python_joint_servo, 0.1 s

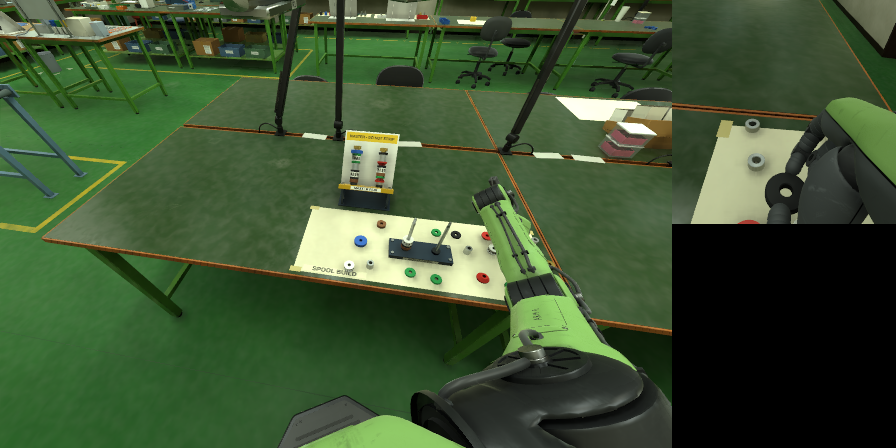R joints 23 48 60 -86 122, 438 -688 68, 31 -29 -91, -70 -72 0, 16, tips 17 24 107, 17 67 108, 7 43 65, -10 42 57. Torso joints 649. Base. Head -18 48. Camera 125 -25 663, 64 -21 -74, -31 -95 0
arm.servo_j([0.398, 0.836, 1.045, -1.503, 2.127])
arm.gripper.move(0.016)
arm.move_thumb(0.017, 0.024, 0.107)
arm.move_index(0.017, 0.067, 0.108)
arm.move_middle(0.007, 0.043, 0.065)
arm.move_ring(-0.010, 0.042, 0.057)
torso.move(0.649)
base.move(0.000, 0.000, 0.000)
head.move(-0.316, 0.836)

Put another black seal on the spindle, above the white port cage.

arm.servo_j([0.399, 0.815, 1.197, -1.596, 2.063])
arm.gripper.move(0.001)
arm.move_thumb(0.018, 0.034, 0.103)
arm.move_index(0.019, 0.057, 0.104)
arm.move_middle(0.007, 0.044, 0.063)
arm.move_ring(-0.010, 0.042, 0.056)
head.move(-0.314, 0.834)
